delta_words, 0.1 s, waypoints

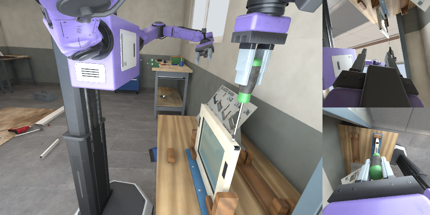R 200 59 353, 2 100 0, -94 2 -33, 30. L 226 57 876, -23 52 -82, 83 -33 -44, 55. Base. Camera 496, 2 37 93, 100 -5 0

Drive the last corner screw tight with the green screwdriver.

R right 2 down 4 cw 65 close 30 L right 2 up 1 near 2 tipaway 0 B500500499
